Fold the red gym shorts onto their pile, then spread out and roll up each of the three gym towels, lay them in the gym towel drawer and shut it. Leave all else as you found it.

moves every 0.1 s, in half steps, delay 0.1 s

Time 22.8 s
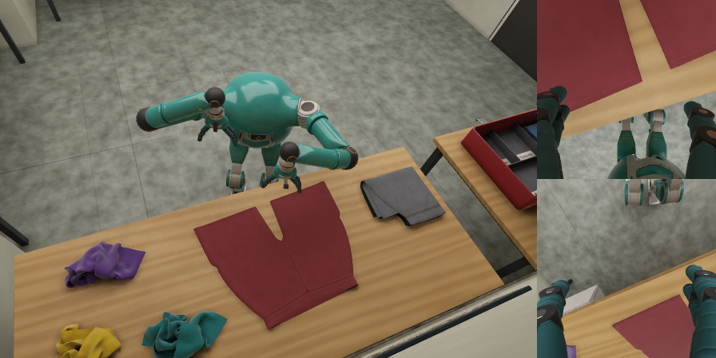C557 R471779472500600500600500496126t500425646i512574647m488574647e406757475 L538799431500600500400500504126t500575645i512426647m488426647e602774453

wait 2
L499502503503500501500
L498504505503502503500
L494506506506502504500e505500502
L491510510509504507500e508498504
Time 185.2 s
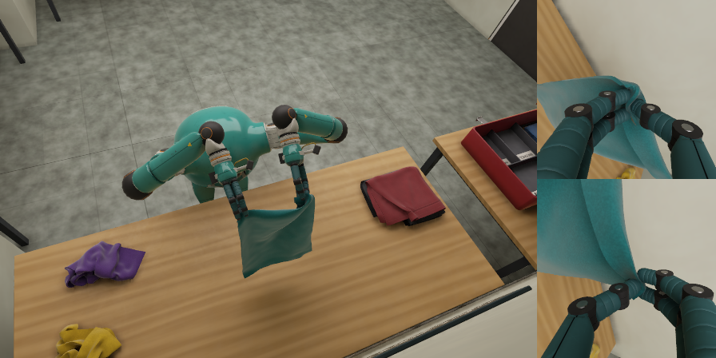C557 R498716356538546420506412453000t500507641i512520645m488520646e418734387 L543716374527547416471421446000t500513646i512497647m488498646e579733452

hold
hold
hold
hold
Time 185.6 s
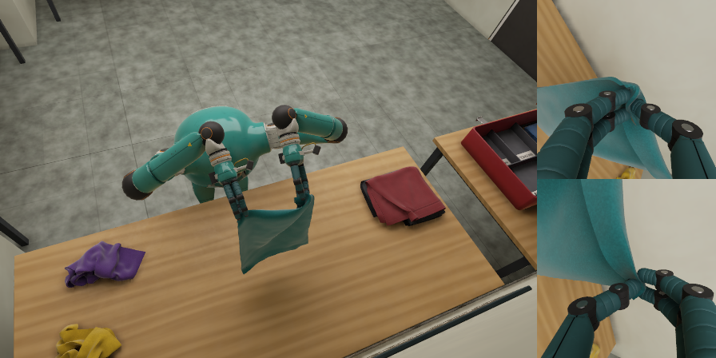C557 R498716356538546420506412452000t500507641i512520645m488520646e418734387 L543716374527547416471421446000t500513646i512497647m488498646e579733452

hold
hold
hold
hold
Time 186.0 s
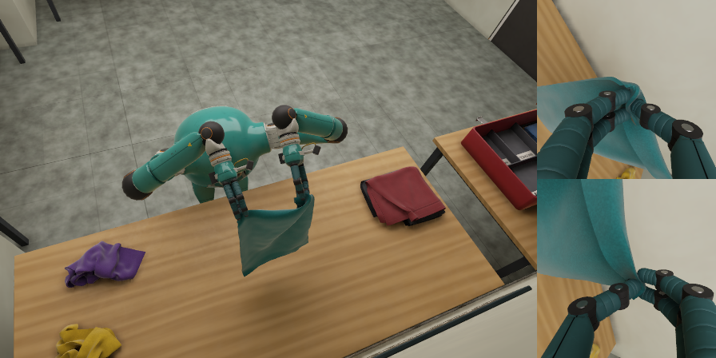C557 R498716356538546420506412452000t500507641i512520645m488520646e418734387 L543716374527547416471421446000t500513646i512497647m488498646e579733452

hold
hold
hold
hold
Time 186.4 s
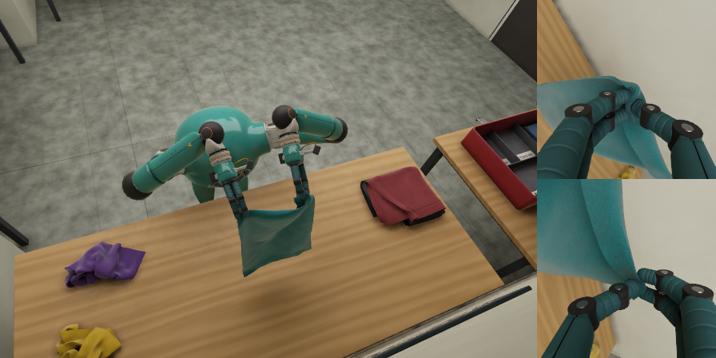C557 R498716356538546420506412452000t500507641i512520645m488520646e418734387 L543716374527547416471421446000t500513646i512497647m488498646e579733452

hold
hold
hold
hold
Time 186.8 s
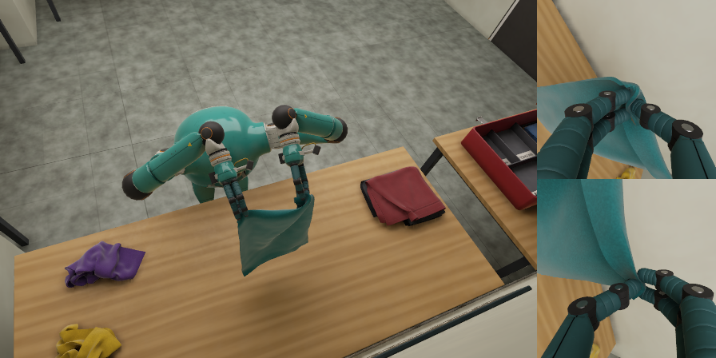C557 R498716356538546420506412452000t500507641i512520645m488520646e418734387 L543716374527547416471421446000t500513646i512497647m488498646e579733452

hold
hold
hold
hold
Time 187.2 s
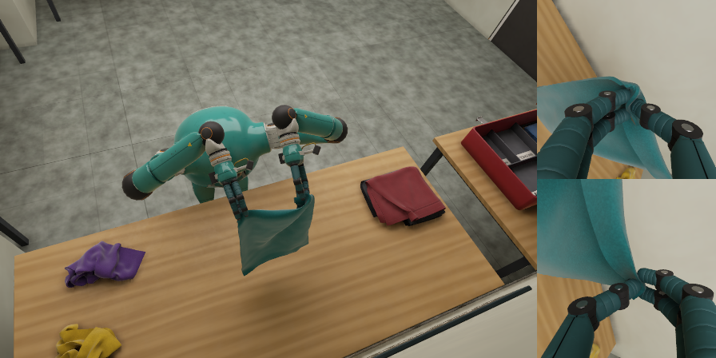C557 R498716356538546420506412452000t500507641i512520645m488520646e418734387 L543716374527547416471421446000t500513646i512497647m488498646e579733452

hold
hold
hold
hold
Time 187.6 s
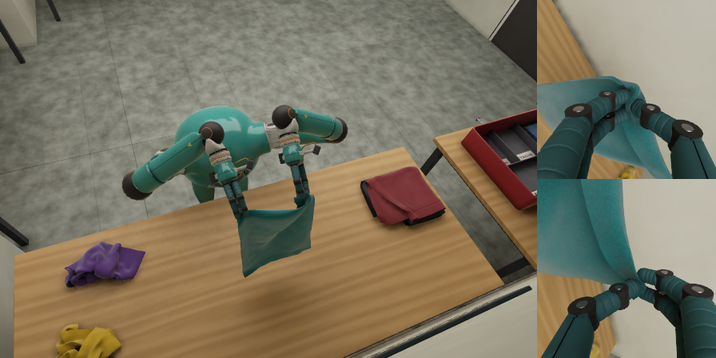C557 R498716356539546420506412452000t500507641i512520645m488520646e418734387 L543716374527547416471421446000t500513646i512497647m488498646e579733452

hold
hold
hold
hold
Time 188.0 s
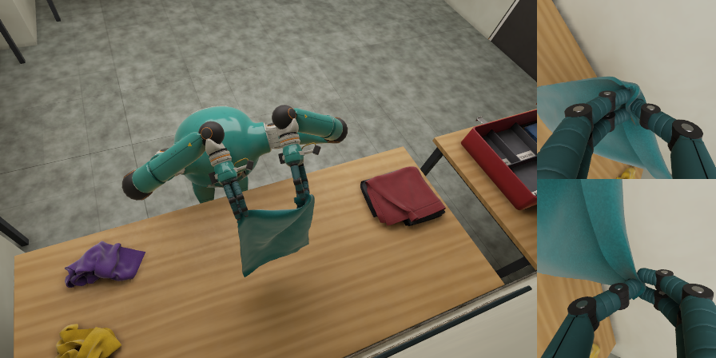C557 R498716356538546420506412452000t500507641i512520645m488520646e418734387 L543716374527547416471421446000t500513646i512497647m488498646e579733452

hold
hold
hold
B499502500
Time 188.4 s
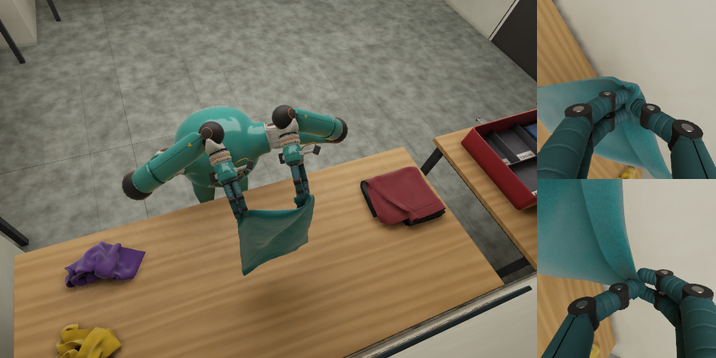C557 R498716356538546420506412452000t500507641i512520645m488520646e418734387 L543716374527547416471421446000t500513646i512497647m488498646e579733452

B498506500
B496512500
B494517500
B492522501
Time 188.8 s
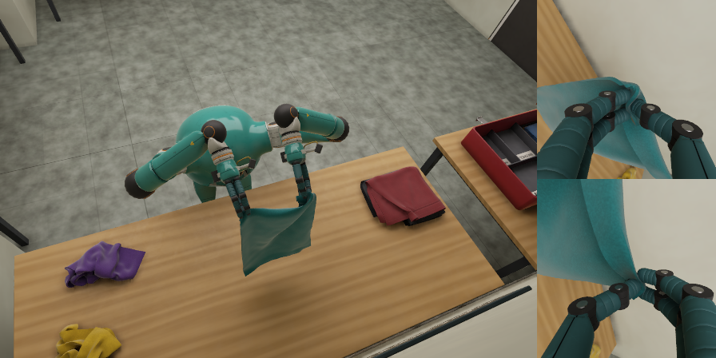C557 R500716358539546420506412452000t500507641i512520645m488520646e420735389 L545716376527547416471421446000t500513646i512497647m488498646e581733454

B490526501
B489529501
B488532500
B487534500
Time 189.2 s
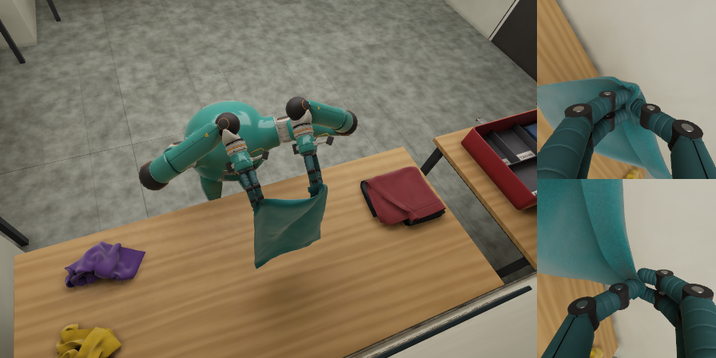C557 R510716367539546420506412452000t500507641i512520645m488520646e429735396 L555716384527547416471421446000t500513646i512497647m488498646e590733462

B486536501
B486536501
B486537501
B487536500
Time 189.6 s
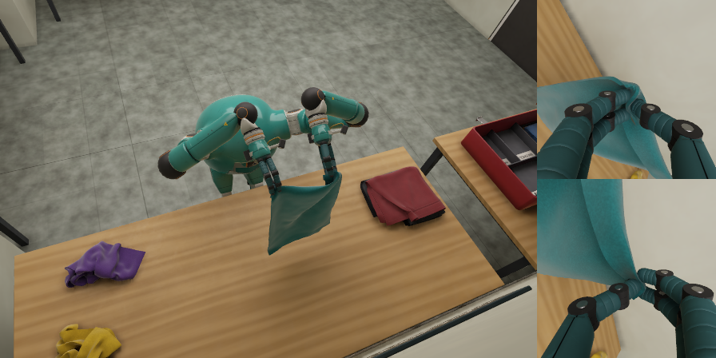C557 R523716378539546420506412453000t500507641i512520645m488520646e442735407 L567716396527547416471421446000t500513646i512497647m488498646e602733473

B488534500
B488531501
B489528501
B491525500
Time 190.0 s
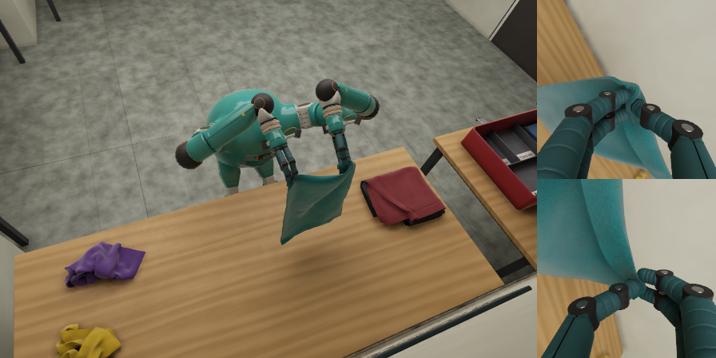C557 R535716388539546420507412453000t500507641i512520645m488520646e453734418 L579716407527547416471421446000t500513646i512497647m488498646e614733484

B492521500
B494516501
B496511501
B498506500
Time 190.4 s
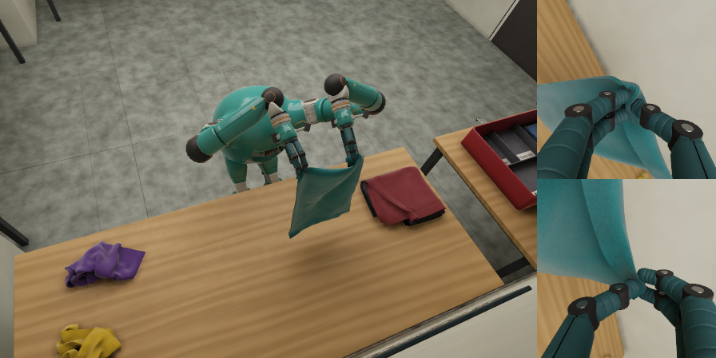C557 R542716395539546420507412453000t500507641i512520645m488520646e461734425 L586716413527547416471421446000t500513646i512497647m488498646e622733491

hold
hold
hold
hold
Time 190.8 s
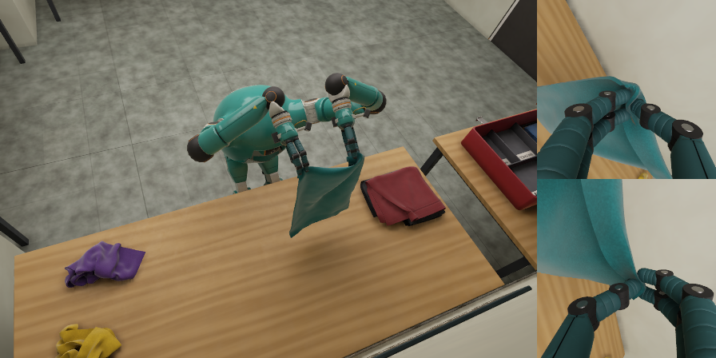C557 R542716395539546420507412453000t500507641i512520645m488520646e462734426 L587716413527547416471421446000t500513646i512497647m488498646e623733492

hold
hold
hold
hold
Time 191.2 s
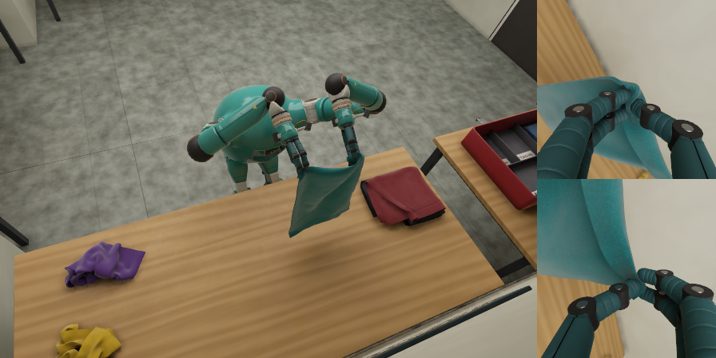C557 R542716395539546420507412453000t500507641i512520645m488520646e462734426 L587716413527547416471421446000t500513646i512497647m488498646e623733492

hold
hold
hold
hold
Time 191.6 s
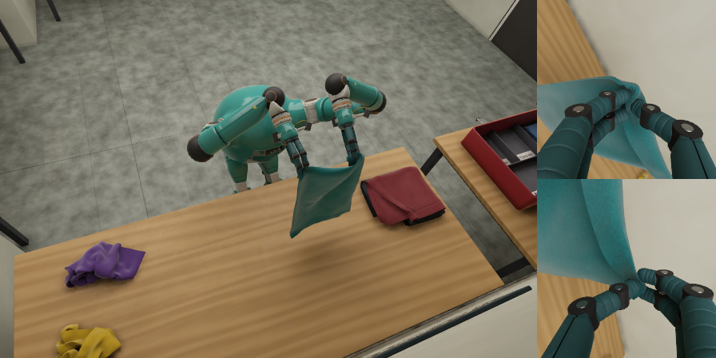C557 R542716395539546420507412453000t500507641i512520645m488520646e462734426 L587716413527547416471421446000t500513646i512497647m488498646e623733492

hold
hold
hold
hold
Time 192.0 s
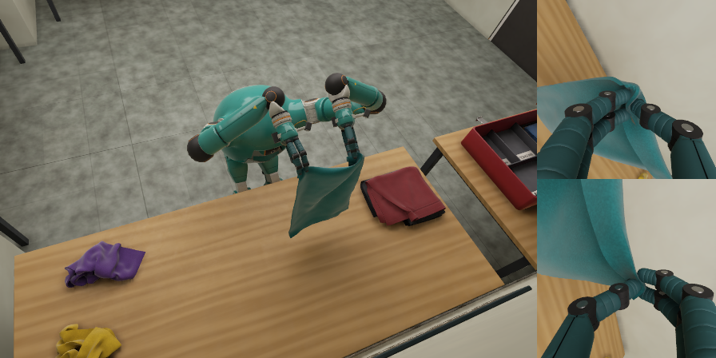C557 R542716395539546420507412453000t500507641i512520645m488520646e462734426 L587716413527547416471421446000t500513646i512497647m488498646e623733492

hold
hold
hold
hold
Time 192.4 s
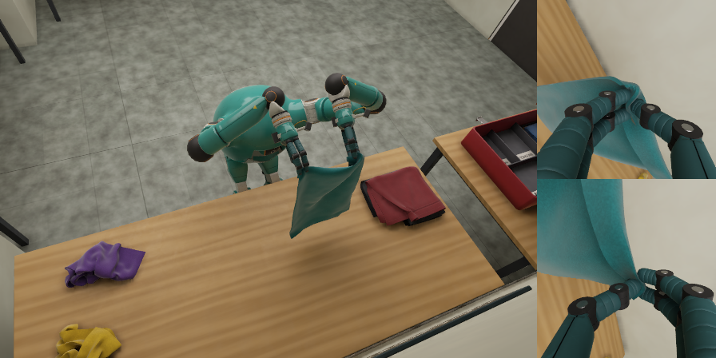C557 R542716395539546420507412453000t500507641i512520645m488520646e462734426 L587716413527547416471421446000t500513646i512497647m488498646e623733492

hold
hold
hold
hold
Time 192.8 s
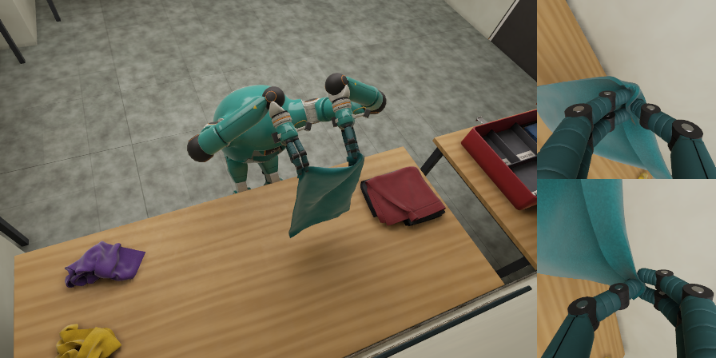C557 R542716395539546420507412453000t500507641i512520645m488520646e462734426 L587716413527547416471421446000t500513646i512497647m488498646e623733492

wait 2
R506500476 L512500479498500501500
R513500455497500499500 L520500456496500499500e501516478
R516502443496502499500 L525500446496498499500e497522469
R514502444496502499500 L526500448496498501500
R513498447497500497500 L525498453494498502500
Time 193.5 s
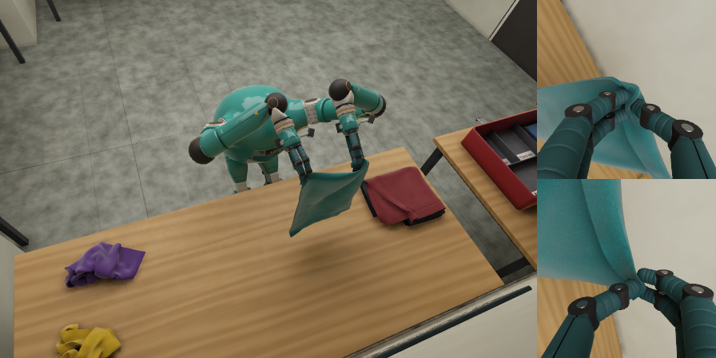C557 R544716387539545419506412454000t500507641i512520645m488520646e464736424 L590716406527545415472420448000t500513646i512497647m488498646e623736488

R515498448497500497500e519522482 L524498453494500500500
R514500446495500498500 L525502451496500499500
R516502445 L525502451496498499500
R514500446496502499500 L525500451494498500500
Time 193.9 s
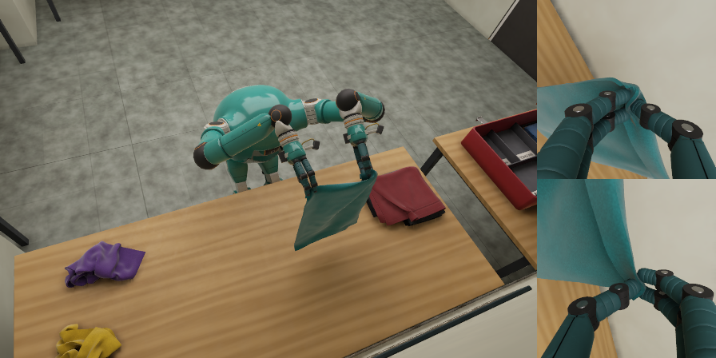C557 R548716376539542418505410456000t500507641i512520645m488520646e468740421 L596715395528543414473418450000t500513646i512497647m488498646e622738485

R515500448496502499500 L523500451494500500500
R518502449495502498500 L524504449494500500500
R519506446495500498500 L523506447495498498500
R521510446495500498500 L521508448495498498500
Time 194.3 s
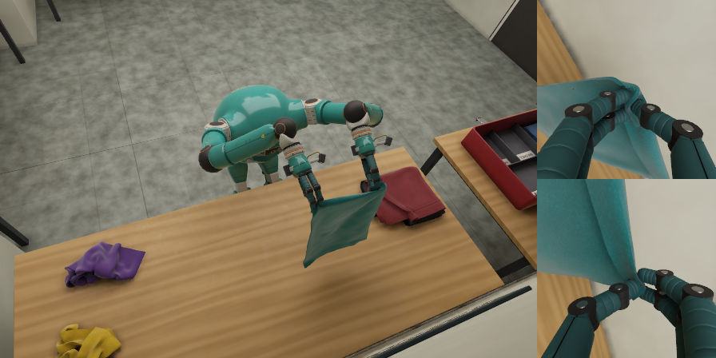C557 R551716364539540417504409458000t500507641i512520645m488520646e472742420 L601716384528540413474416453000t500513646i512497647m488498646e620741480

R519510446495500498500 L521508448495500498500
R521510448495500498500 L521510448495500498500t500483492i500513493m500510495
R521508448495502498500 L522508449495500498500
R521508448495502498500 L521508448495500498500t500484493i500512494m500509496
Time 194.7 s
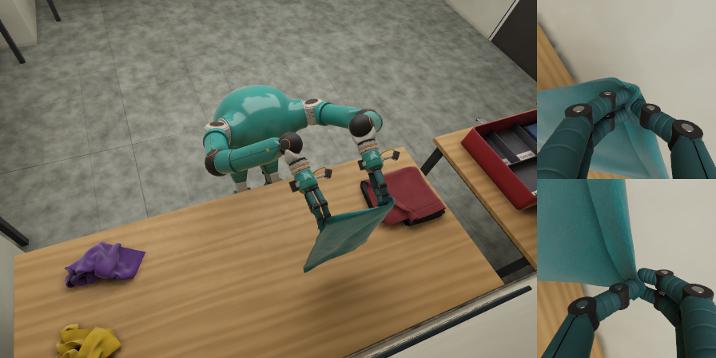C557 R556718352539537416503408461000t500507641i512520645m488520646e478745418 L606718372529537412472415455000t500513646i512497647m488498646e616743475

R521510452495500498500e526504501 L521512452496498499500t500485493
R511524473497500499500 L511526473t500482492i500514493m500511495
R501536496502500499500 L501538496500500500500t500483492i500513493
R498544505503500501500 L500544506503502501500t500485493i500512494m500509496
